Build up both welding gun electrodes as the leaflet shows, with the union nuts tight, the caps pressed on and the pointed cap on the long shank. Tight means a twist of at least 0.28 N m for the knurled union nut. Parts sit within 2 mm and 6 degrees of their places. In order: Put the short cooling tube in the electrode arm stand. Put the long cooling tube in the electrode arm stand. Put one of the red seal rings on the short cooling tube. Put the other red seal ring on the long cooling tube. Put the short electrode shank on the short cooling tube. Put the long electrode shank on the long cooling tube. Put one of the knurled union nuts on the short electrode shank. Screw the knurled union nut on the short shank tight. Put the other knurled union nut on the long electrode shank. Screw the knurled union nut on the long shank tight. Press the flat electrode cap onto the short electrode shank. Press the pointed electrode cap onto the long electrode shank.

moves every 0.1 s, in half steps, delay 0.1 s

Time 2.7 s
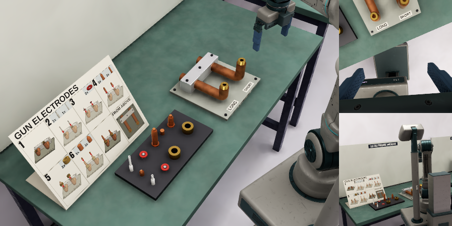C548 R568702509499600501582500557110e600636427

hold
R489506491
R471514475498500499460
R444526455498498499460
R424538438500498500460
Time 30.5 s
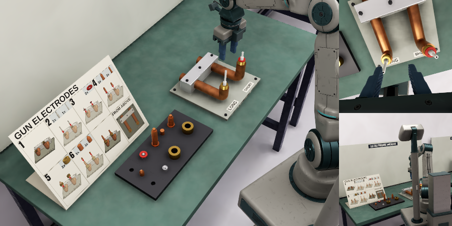C548 R535733526500600500576500565044e590644466

R409508410e470498485
R410508408e465502489
R409508407
R410508408500500500500
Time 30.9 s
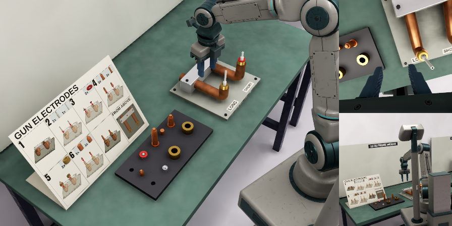C548 R515735507500600500576500565044e583645463

R410508408
R410510408
R410510408
R409508410
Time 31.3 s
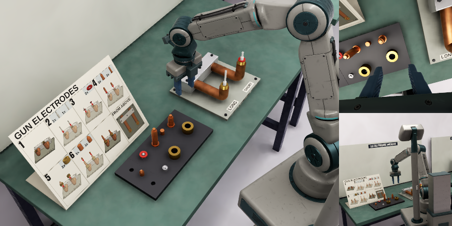C548 R496737488500600500576500565044e572647462

R409508410
R412512409e434530497
R421522417e434532497
R430538428e434536494
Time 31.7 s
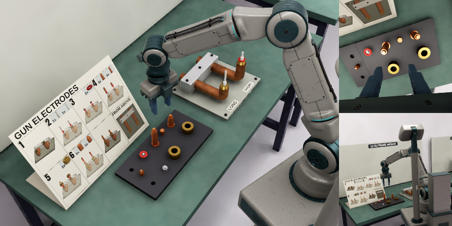C548 R480739472500600500576500565044e562651462

R446568443502500501500e436538498
R460598458
R475614474
R486612486
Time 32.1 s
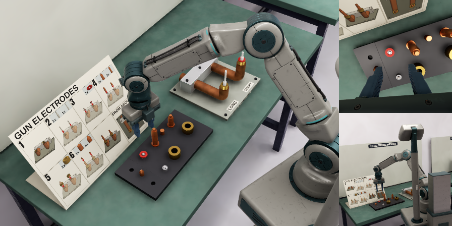C548 R467755459500600500576500565044e545662462

R495590493
R500564497
R500532500
R502512501
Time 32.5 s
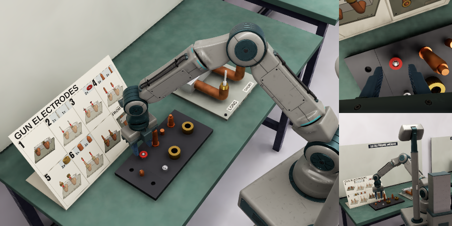C548 R465771457500600500576500565044e540667463

hold
hold
R499510502
R499522502500498500500
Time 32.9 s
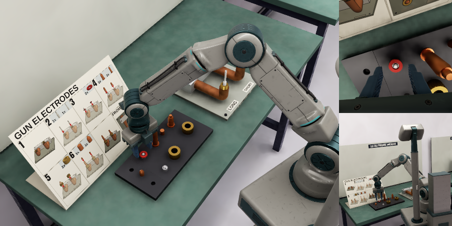C548 R465772457500600500576500565044e540668463

R500526503
R502520501
R500510500
hold
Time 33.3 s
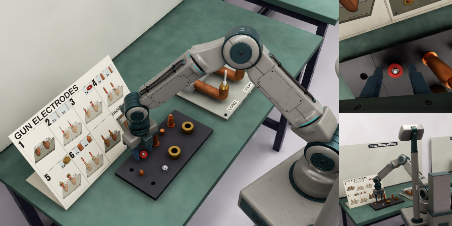C548 R465777458500600500575500566044e538670464

R500500500
R500500500500500500460
R500500500500500500460
R500500500500500500473
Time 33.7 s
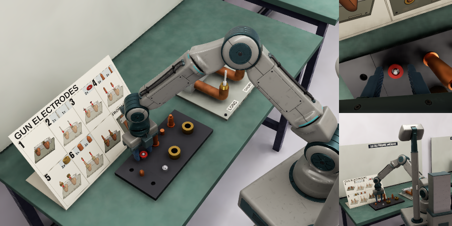C548 R465777458500600500575500566025e538670464

hold
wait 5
R502476501
R502448501
R505416504
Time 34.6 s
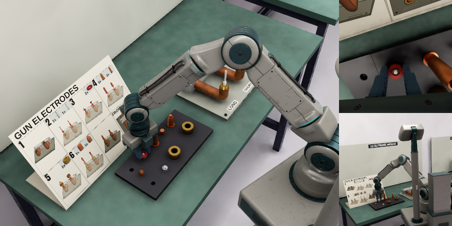C548 R465774458500600500575500566025e540668463

R511398509e544460498
R523392522
R537402537
R555430552
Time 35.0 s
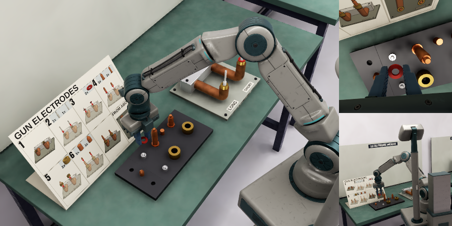C548 R469754461499600500575500566025e551658462

R572456566
R584472577
R589474581
R591476582498502499500
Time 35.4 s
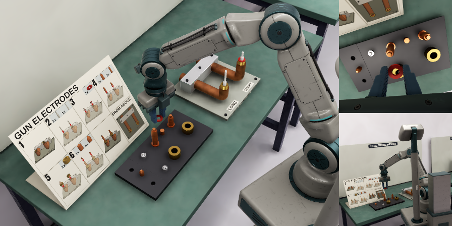C548 R482745473499600500575500566025e562652463

R589478583
R589478583e564478502
R591478582
R592478583
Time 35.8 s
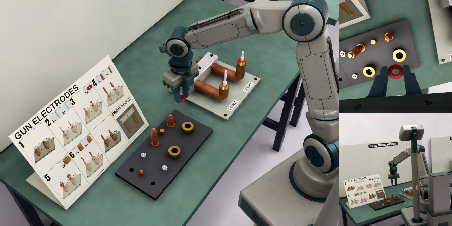C548 R503740491500600500576500566025e579645463

R591478582
R591480582
R589482583
R585492580
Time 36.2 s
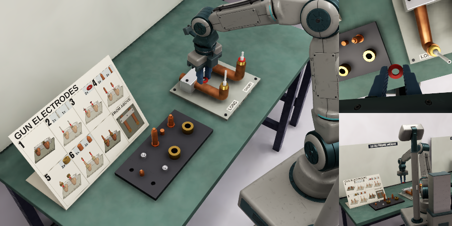C548 R520736506500600500576500566025e586643461

R578504572500500500500
R555520549
R534528528
R511522512
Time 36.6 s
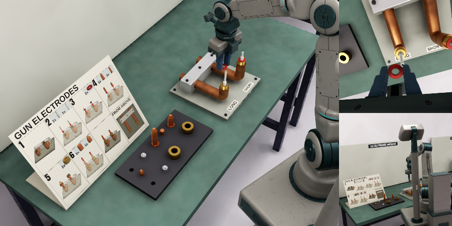C548 R536738521500600499575501566025e592643464

hold
hold
hold
R501510498
R501524498
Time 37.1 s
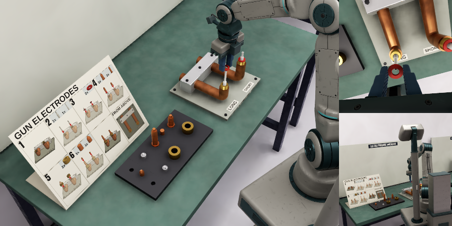C548 R537740522500600500575500566025e592644464

R501538498
R500546500
R500550500e498514527
R500552500
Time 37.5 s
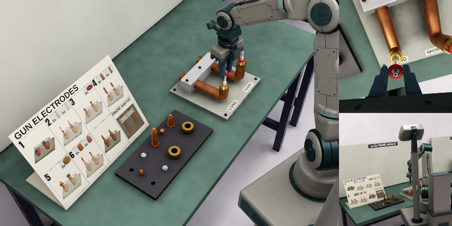C548 R537748522500600500576500565025e591646469

R500548500
R501544498
R500534500
R500522500
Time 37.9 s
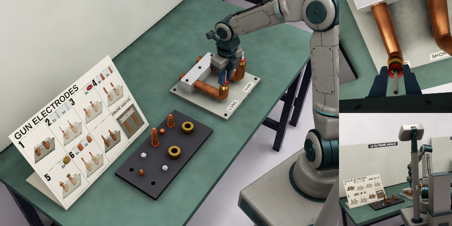C548 R537758522500600500576500565025e589648474

R500510500
hold
hold
R501502498500500500517
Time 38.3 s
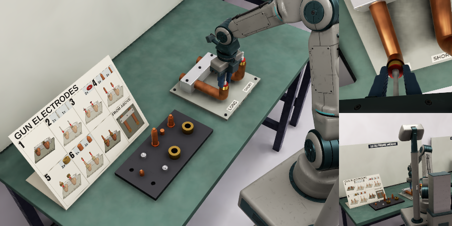C548 R537759522500600500576500565025e589649474

R500500500
R500498500
R500492500
R500474500
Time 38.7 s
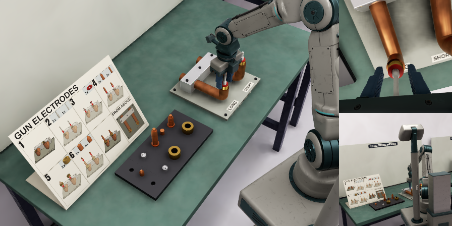C548 R537759522500600500576500565042e589649474

R500450500
R498420499
R494402498
R478414486
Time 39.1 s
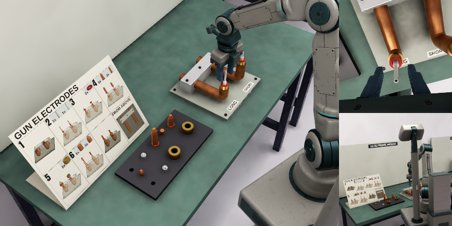C548 R537744521500600501575500566042e591644466

R458442472
R428482455
R410514442498500499496
R401540437
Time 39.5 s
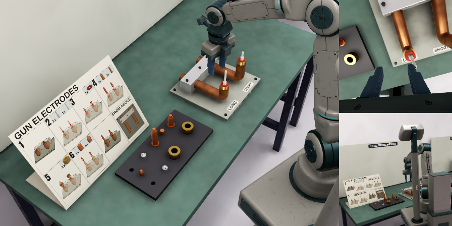C548 R526737515500600500576500566041e589643463

R401554437e447526531
R402562436e440532533
R404566437
R409568441
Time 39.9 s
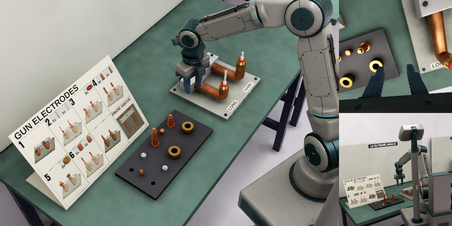C548 R503750500501600499576500565038e574651471

R417566446502498501500
R441558461
R464546475
R485526490
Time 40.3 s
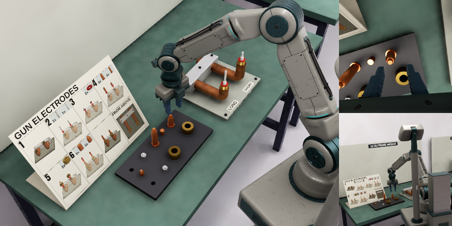C548 R490763492501600500575500566038e562658473

hold
R500500500
hold
R500502500
R497514503
